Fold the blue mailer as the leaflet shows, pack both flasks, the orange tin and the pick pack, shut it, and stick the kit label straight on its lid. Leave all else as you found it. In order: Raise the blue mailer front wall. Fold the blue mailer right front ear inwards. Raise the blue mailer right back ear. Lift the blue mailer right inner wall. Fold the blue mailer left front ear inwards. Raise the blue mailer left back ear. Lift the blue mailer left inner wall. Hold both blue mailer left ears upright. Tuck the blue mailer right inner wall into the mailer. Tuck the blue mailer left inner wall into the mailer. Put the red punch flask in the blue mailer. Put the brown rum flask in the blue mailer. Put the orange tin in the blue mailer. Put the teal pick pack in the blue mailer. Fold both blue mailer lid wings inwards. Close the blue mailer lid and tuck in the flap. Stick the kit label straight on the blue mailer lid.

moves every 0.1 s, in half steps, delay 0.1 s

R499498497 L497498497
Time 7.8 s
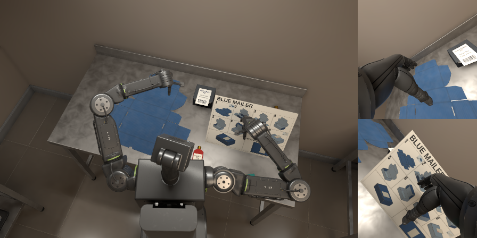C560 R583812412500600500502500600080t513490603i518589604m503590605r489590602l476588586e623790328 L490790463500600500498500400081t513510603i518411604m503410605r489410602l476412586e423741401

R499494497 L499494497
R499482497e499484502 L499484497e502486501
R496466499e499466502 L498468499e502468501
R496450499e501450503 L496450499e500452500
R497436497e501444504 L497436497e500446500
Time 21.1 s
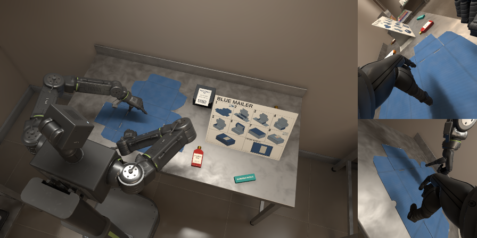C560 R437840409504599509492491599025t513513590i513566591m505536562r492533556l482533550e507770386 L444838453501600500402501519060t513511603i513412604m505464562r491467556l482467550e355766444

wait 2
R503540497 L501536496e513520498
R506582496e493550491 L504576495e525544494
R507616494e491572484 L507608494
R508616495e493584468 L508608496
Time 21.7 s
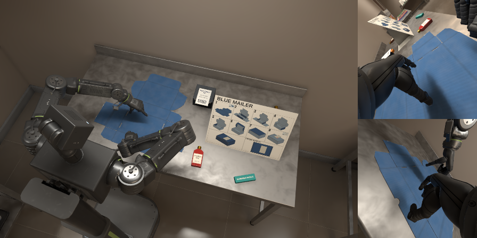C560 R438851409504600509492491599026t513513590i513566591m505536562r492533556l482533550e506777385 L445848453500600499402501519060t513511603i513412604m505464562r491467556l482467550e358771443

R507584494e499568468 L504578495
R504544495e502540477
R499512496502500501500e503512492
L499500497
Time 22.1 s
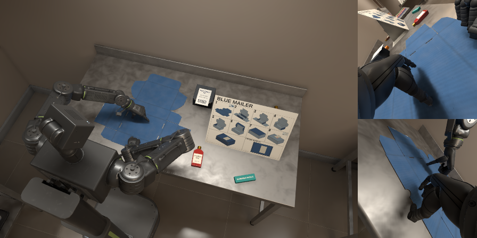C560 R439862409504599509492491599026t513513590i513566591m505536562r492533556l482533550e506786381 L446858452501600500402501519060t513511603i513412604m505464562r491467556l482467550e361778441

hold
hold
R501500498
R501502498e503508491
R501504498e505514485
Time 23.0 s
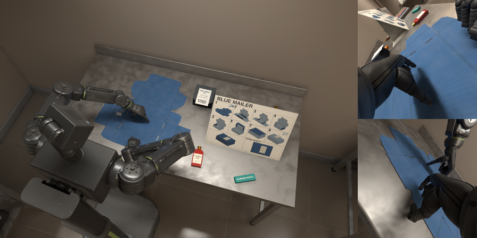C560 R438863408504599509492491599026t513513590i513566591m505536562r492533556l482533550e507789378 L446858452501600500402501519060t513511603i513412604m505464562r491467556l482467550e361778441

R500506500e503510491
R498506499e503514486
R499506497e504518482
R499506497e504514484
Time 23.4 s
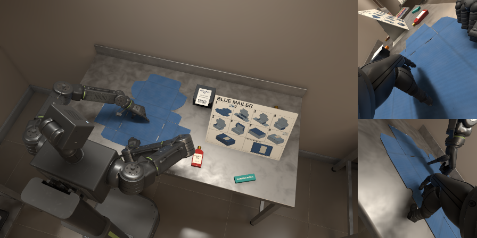C560 R439864409504599509492491599026t513513590i513566591m505536562r492533556l482533550e507791376 L446858452501600500402501519060t513511603i513412604m505464562r491467556l482467550e361778441

R501506498
R501506498
R500506500
R499506497t501500500
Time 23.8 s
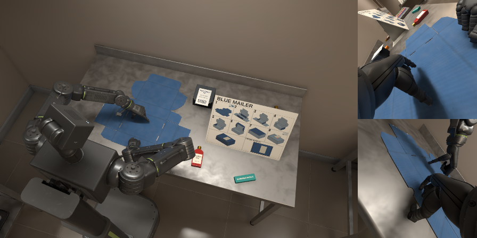C560 R439865409504599509492491599025t513513590i513566591m505536562r492533556l482533550e507792375 L446858452501600500402501519060t513511603i513412604m505464562r491467556l482467550e361778441

R501498498
hold
R500498500
hold
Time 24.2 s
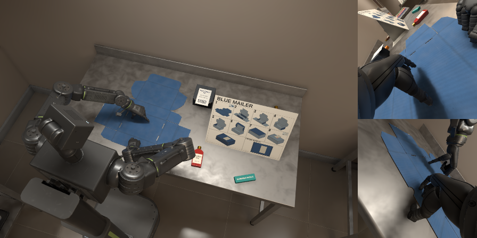C560 R439865409504599509492491599025t514513590i513566591m505536562r492533556l482533550e508792375 L446858452501600500402501519060t513511603i513412604m505464562r491467556l482467550e361778441

hold
hold
Rt499500500 L499502497
L499514497
L501526498
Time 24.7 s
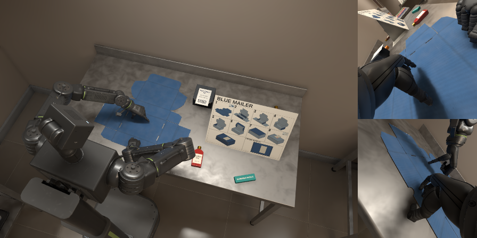C560 R439865409504599509492491599025t513513590i513566591m505536562r492533556l482533550e507792375 L446859452501600500402501519060t513511603i513412604m505464562r491467556l482467550e361778441

L501534498
L501534498
hold
L496518499
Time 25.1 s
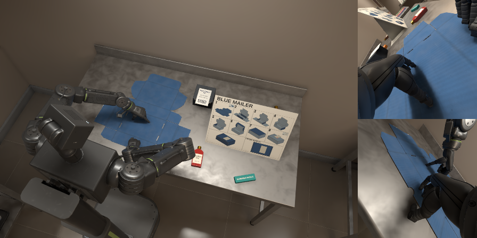C560 R438865408504599510492491599025t513513590i513566591m505536562r492533556l482533550e507792375 L446863452501600500402501519062t513512603i512412604m505464562r491467556l482467550e363782440

hold
Lt500497501i501498499
Lt500497501
Lt500496501
L496520499i501497499
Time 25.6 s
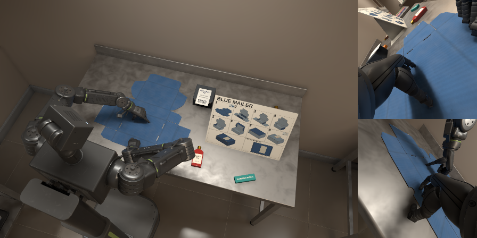C560 R439865408504599510492491599025t513513590i513566591m505536562r492533556l482533550e507792375 L446863452501600500402501519062t513513603i513412604m505464562r491467556l482467550e363782440

R501502503 L496522499
R502502507 L496524499t499495502
R504502512 Lt499494502i500497499
R506502517t501500500
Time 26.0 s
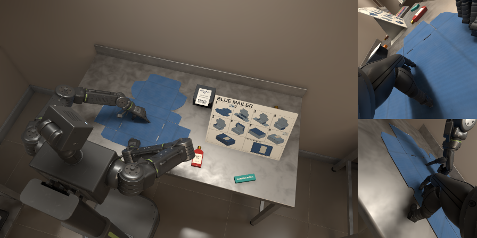C560 R439865409504599510492491599025t513513590i513566591m505536562r492533556l482533550e507792375 L446863453501600500402501519063t513513602i513412604m505464562r491467556l482467550e363782440

R508502520 Lt499494502
R508502520
R508502518501502503500t501500500 Lt499493502
R506502513
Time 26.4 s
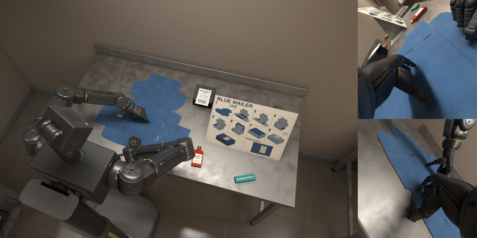C560 R440865412504599510492491599025t514513590i513566591m505536562r492533556l482533550e508791375 L446863453501600500402501519062t513512603i513411604m505464562r491467556l482467550e363782440

hold
R502504507500500500500t499501500
R502504507 Lt500493502
L498526499t500492502
Rt498502500
R504504508503500499500
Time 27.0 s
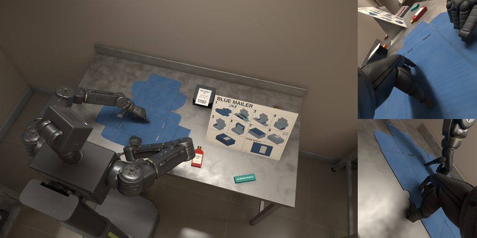C560 R440865412504599509493491599027t515512591i513566591m505536562r492533556l482533550e508791375 L446863452500600500402500519062t513512603i513411604m505464562r491467556l482467550e363782440

R505502510505500498500t497503500
R506500513510500497500 Lt500491503
R504496512517500494500
R505494510522500491500t496505499
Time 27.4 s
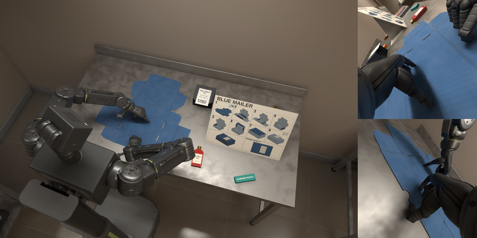C560 R440864413506599514493487599028t516510591i513566591m505536562r492533556l482533550e508792375 L446863452500600501402500519062t512511603i512410604m505464562r491467556l482467550e363782440

R504492508525500490500e496528482 Lt500491502
R504492508524500492500t496507498e498530476 Lt501491502i502499500
R502488505524500492500t496507497e499530474
R500484506524500492500t496507497e498530471 Lt501489503i502502501
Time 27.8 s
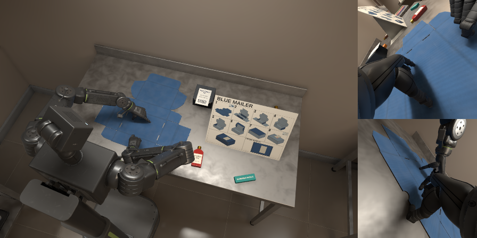C560 R441863413510596527492474596028t515511592i513566591m505536562r492533556l482533550e507797371 L446863453500600501402500519064t512513602i512408603m505464562r491467556l482467550e364782440

R500478506527498491500t496507497e499540455 L495526496t502488503
R502474511525500490500t497507497e502546441 Lt502489503i503504502
R505468510520500492500t499501499e506538443 Lt503490502
R506462513t501497501e508524454 Lt503491502i503506502
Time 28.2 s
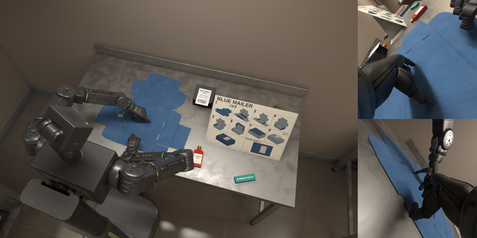C560 R441858415515590540490461592021t512517589i513566591m505536562r492533556l482533550e507803363 L446863453499600501402499519065t512513602i513407602m505464562r491467556l482467550e364782440

R508458520503500499500e512508468 Lt502492502i502506503
R511460528495500502500t501497501e512500479 Lt502493501i502507503
R513462535490500505500e513492488 Li502508503
R515466540488500504500 Li502509503
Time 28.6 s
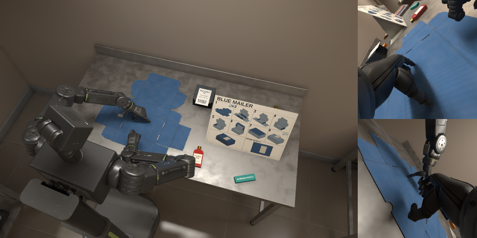C560 R442852419515591539490462592025t513513590i513566591m505536562r492533556l482533550e510804359 L446863453499600501402499519065t512513602i513407602m505464562r491467556l482467550e364781440

R517472542 Lt502494501
R519478541 Li502510504
R525486541 Li502511504
R532494540499500502500 Li502512504
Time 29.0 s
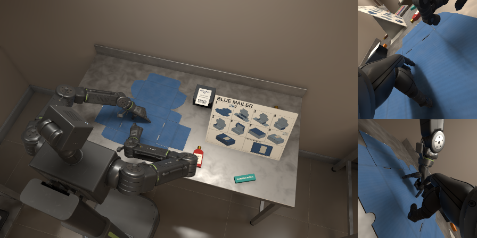C560 R446847426514593535491466594025t513513590i513566591m505536562r492533556l482533550e511800361 L446863453499600501402499519065t512513602i513408603m505464562r491467556l482467550e364782440

R540504536495500502500 Lt503493502
R543512533492500505500 Li503512504
R545518529487500506500 Li503513504
R545524529485500505500e518474502
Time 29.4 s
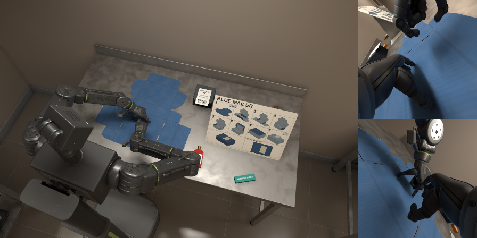C560 R452849431512594531491470595025t513513590i513566591m505536562r492533556l482533550e514797360 L447863453500600501402500519065t512514601i513409603m505464562r491467556l482467550e364782440

R543528528485500505500e515476505 Li503514504
R537528528485500507500 Lt503492502
R527530525483500506500
R520528522483500506500 Lt503491502i502515504
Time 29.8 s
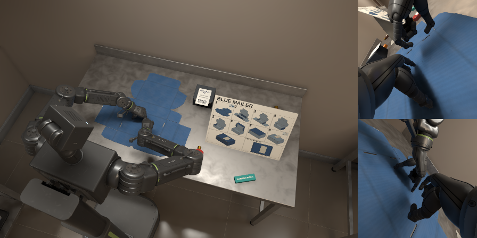C560 R459854436508597522492478597025t513513590i513566591m505536562r492533556l482533550e516793362 L447863453500600501402500519065t512514601i513409603m505464562r491467556l482467550e363782440

R512526519485500505500
R507522515490500505500 Li502516505
Lt503492502
hold
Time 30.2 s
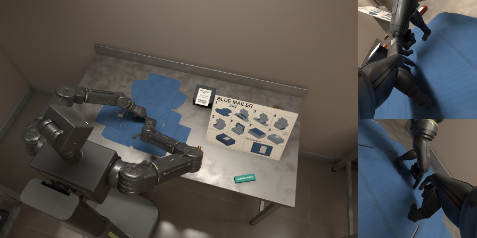C560 R461858438506599515493485599025t513513590i513566591m505536562r492533556l482533550e516793364 L447863453500600501402500519065t512514602i513410603m505464562r491467556l482467550e364782440

Li502516504
Li503516504
hold
Lt504491502
hold
Li503517504
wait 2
Lt504491503i503516504
hold
Lt504490503i503515504
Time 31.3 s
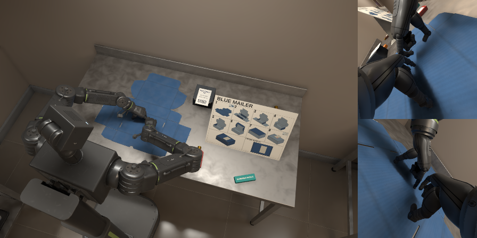C560 R461858438505599515493485599025t513513590i513566591m505536562r492533556l482533550e515793364 L447863453501600500402501519065t512514601i513410603m505464562r491467556l482467550e363782440

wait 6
Lt504491502i502515504
hold
Lt504492502
hold
hold
Lt504493501
hold
hold
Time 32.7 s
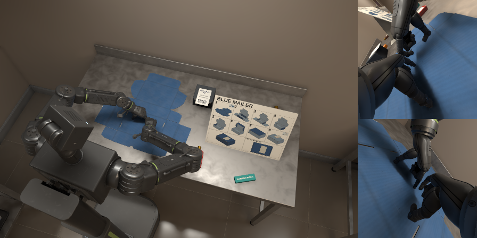C560 R461858438505599515493485599025t513513590i513566591m505536562r492533556l482533550e515793364 L446863453500600501402500519065t512514601i513409603m505464562r491467556l482467550e363782440

Lt504492502
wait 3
R499502502 Lt505491503
R501504504
Lt505490503
hold
Lt505491503
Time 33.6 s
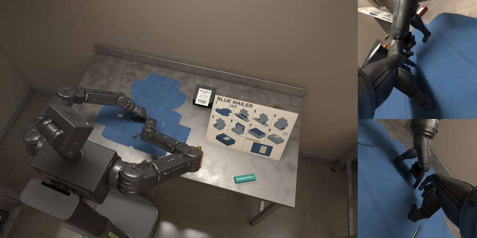C560 R461858439505599515493485599025t513513590i513566591m505536562r492533556l482533550e515793364 L447863453501600500402501519065t512514602i513410603m505464562r491467556l482467550e363782440

Lt505491502
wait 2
R492482493 Li503515504
R482464480 Lt505492502
R467448462501500498500e511486498
R452446444e508492496
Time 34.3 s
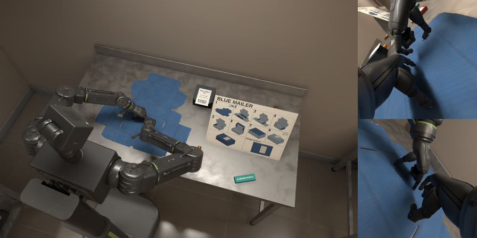C560 R458854436506599516493485599025t513513590i513566591m505536562r492533556l482533550e516792363 L447863453501600500402500519065t512514602i513410603m505464562r491467556l482467550e363782440

R441466427e498510493
R435492417497500501500e489526490
R431512409e481538489
R433522410495500502500
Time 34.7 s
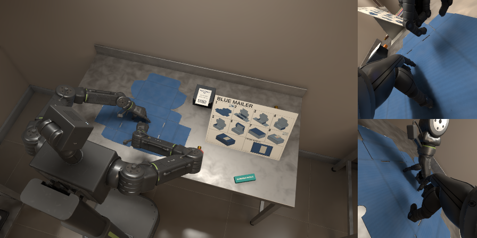C560 R448850422506599515493485599025t513513590i513566591m505536562r492533556l482533550e515795362 L447863453501600500402500519065t512514602i513410603m505464562r491467556l482467550e363782440

R440538420495500502500 Li502515504
R451556435492500504500
R469568461492500504500
R487566483493500502500e483524494 Lt505492502
